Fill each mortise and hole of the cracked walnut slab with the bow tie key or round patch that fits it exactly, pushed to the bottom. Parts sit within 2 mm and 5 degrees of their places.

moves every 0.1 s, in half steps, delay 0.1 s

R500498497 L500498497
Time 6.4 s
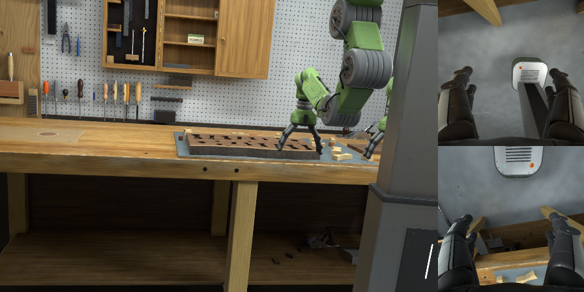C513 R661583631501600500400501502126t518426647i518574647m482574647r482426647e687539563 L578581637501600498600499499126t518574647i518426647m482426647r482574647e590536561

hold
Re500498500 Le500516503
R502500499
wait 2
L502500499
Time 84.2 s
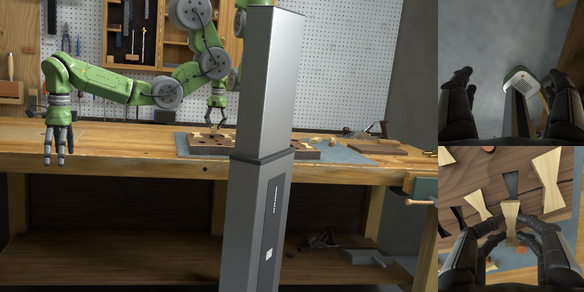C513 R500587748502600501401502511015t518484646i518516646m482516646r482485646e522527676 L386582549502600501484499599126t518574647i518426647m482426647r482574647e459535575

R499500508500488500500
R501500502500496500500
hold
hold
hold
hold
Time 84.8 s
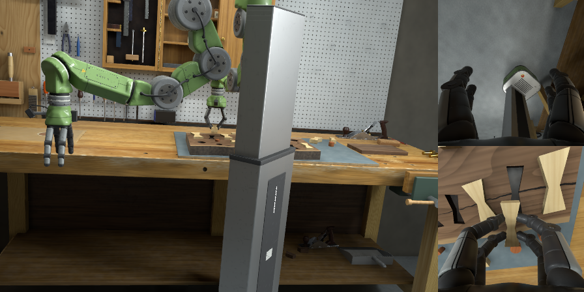C513 R500588750502600501400502501015t518484646i518516646m482516646r482485646e522528677 L386582549502600501484499599126t518574647i518426647m482426647r482574647e459535575

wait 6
R482498489500498500500
R461496476500496500500
R436496462500494500500
R418498454500492500500
R414498452500492500500
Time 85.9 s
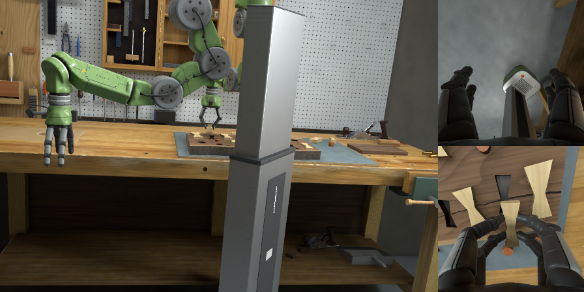C513 R489587744502600501400502497015t518484646i518516646m482516646r482485646e520527675 L386582549502600501484499599126t518574647i518426647m482426647r482574647e459535575

R423498456500492503500
R443498467500494503500
R466498479498496501500
R487498490
hold
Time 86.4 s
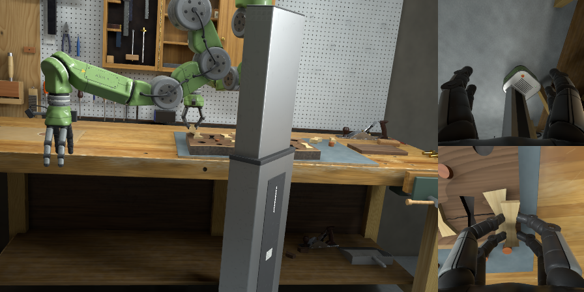C513 R473587735502600501400502492015t518484646i518516646m482516646r482485646e518526675 L386582549502600501484499599126t518574647i518426647m482426647r482574647e459535575

hold
hold
hold
B497497497
B489489488
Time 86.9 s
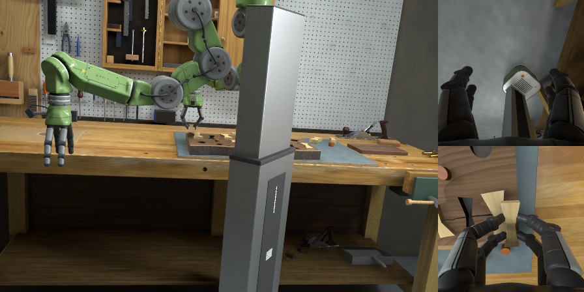C513 R473587735502600501400502492015t518484646i518516646m482516646r482485646e518526675 L386582549502600501484499599126t518574647i518426647m482426647r482574647e459535575

B478478476
B469469466
B464465461
B465465462
B470470468
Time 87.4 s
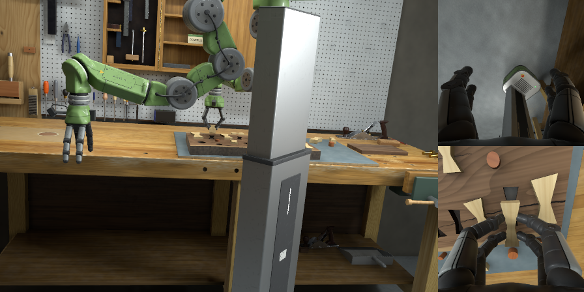C513 R509587744501600501400501504015t518484646i518516646m482516646r482485646e550526678 L401582569502600501495499600126t518574647i518426647m482426647r482574647e479535587

B479479477
B490491489
hold
hold
hold
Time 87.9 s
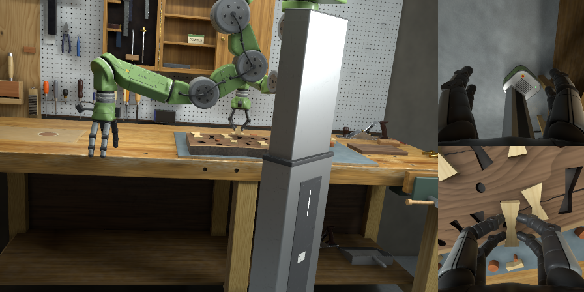C513 R526587746502600501400501509015t518484646i518516646m482516646r482485646e560526679 L409583577502600501501499600126t518574647i518426647m482426647r482574647e484535590

hold
hold
hold
hold
hold
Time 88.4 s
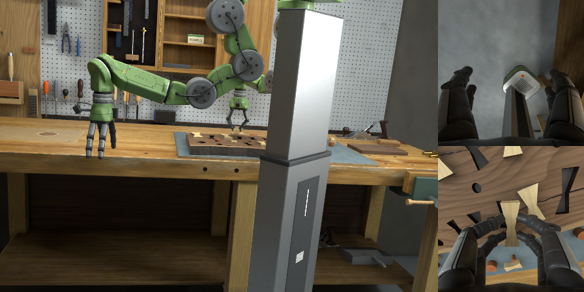C513 R527587746501600501400501509015t518484646i518516646m482516646r482485646e560526679 L410582578502600501501499600126t518574647i518426647m482426647r482574647e485535591

hold
R484500493
R470502489500498500500
R456504482500496500500
R444504477500494500500
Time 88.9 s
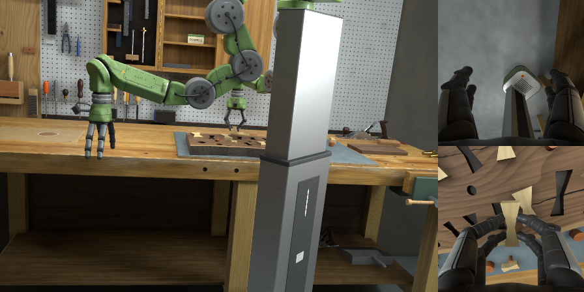C513 R521587745502600501400502508015t518484646i518516646m482516646r482485646e558526679 L408583577502600501501499600126t518574647i518426647m482426647r482574647e485535591

R427506473500492500500i500488495r500511496
R420506471500492503500
R426506471500494503500
R438504477498496501500
R457502484498496501500
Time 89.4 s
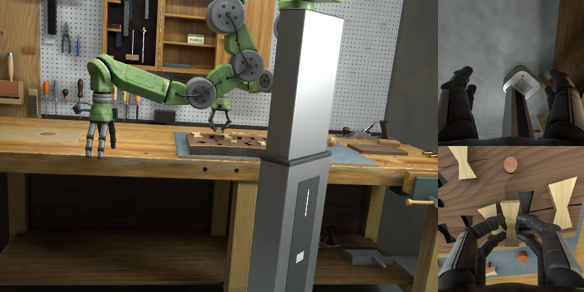C513 R501589738502600501400502502015t518484646i518516646m482516646r482485646e551526682 L409583578502600501501499600126t518574647i518426647m482426647r482574647e485535591

R477500491
R492500494
R500500497
hold
hold
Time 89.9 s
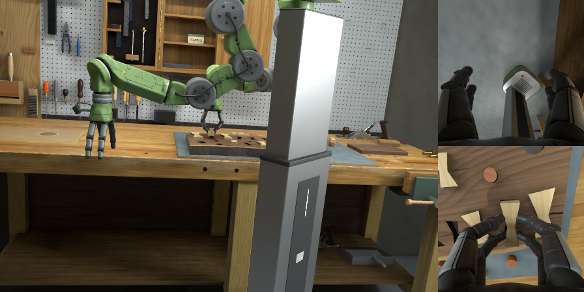C513 R497590736502600500400502501015t518484646i518516646m482516646r482485646e550525683 L409582577502600501501499600126t518574647i518426647m482426647r482574647e485535591

hold
hold
R503498500
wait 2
R503498500
Re500516497
hold
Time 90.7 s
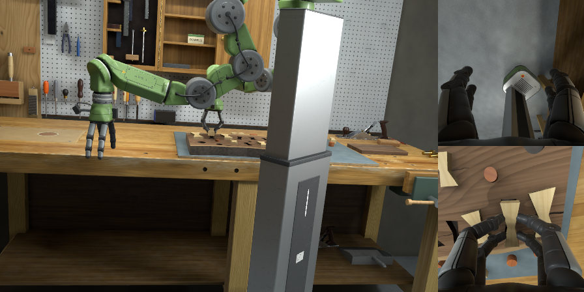C513 R497590736502600500400502501015t518484646i518516646m482516646r482485646e550526683 L409582577502600501501499600126t518574647i518426647m482426647r482574647e485535591

R503504500
R506514500
R507518499
R506514500
R503512500
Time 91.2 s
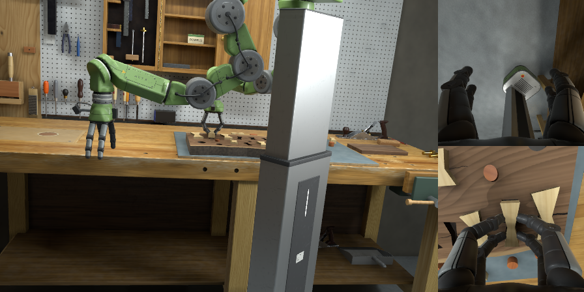C513 R497593736502600500400502501015t518484646i518516646m482516646r482485646e550528683 L409582577502600501501499600126t518574647i518426647m482426647r482574647e485535591

R503512500
R502508499
hold
hold
R503502500t500507497i500491497m500492497r500509497
